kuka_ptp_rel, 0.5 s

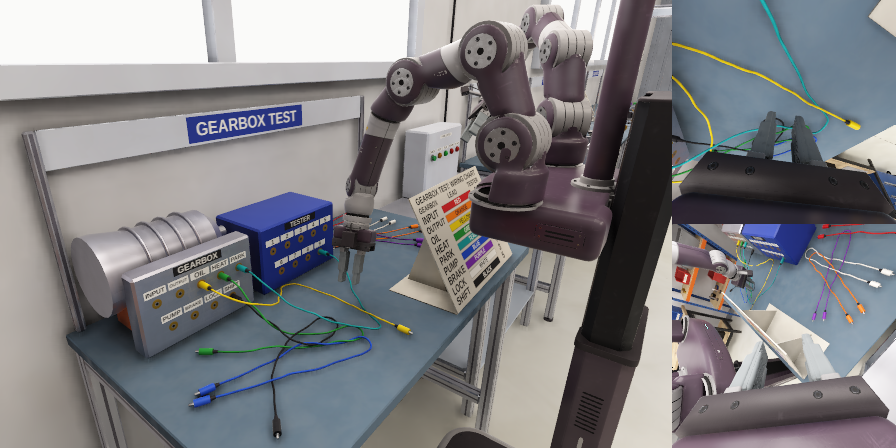R joints 51 15 37 80 -147 -85 -102, 346 -347 1213, 11 72 -68, 64 -58 -51, 50. L joints -3 21 76 63 -38 32 141, 380 244 941, -8 33 -94, -97 -25 0, 25. Torso joints 875. Base. Camera -156 966 1431, 58 -73 -36, -78 -62 0

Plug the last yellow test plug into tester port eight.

L: PTP_REL {A1 0.96, A2 -1.56, A3 3.33, A4 1.18, A5 5.92, A6 3.14, A7 14.21}
